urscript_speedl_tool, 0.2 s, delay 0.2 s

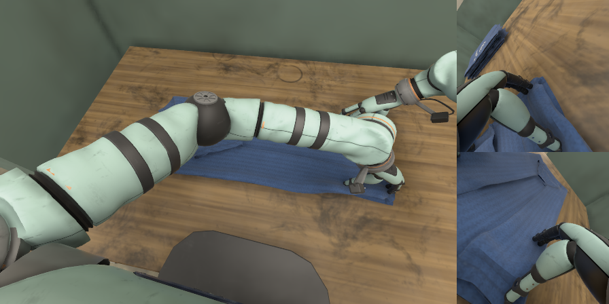R 358 488 350, 0 100 0, -98 0 18, 81, tips 12 -10 103, 18 88 105, 3 90 105. L 325 488 161, 0 100 0, -98 0 17, 81, tips 12 10 103, 18 -89 104, 3 -89 106. Base. Head 14 52. Camera 511, -4 88 48, 100 4 0

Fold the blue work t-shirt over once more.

speedl(in_tool([-0.001, -0.001, 0.007, 0.00, 0.00, 0.00]), a=5) # right
rq_move(0) # right
set_thumb([0.000, 0.000, 0.000]) # right
set_index([0.000, 0.000, 0.000]) # right
set_middle([0.000, 0.000, 0.000]) # right
speedl(in_tool([0.001, 0.003, 0.011, 0.00, 0.00, 0.00]), a=5) # left
rq_move(1) # left
set_thumb([0.000, 0.000, 0.000]) # left
set_index([0.000, 0.000, 0.000]) # left
set_middle([0.000, 0.000, 0.000]) # left
set_base([0.000, 0.000, 0.00])
set_head([0.00, 0.00])
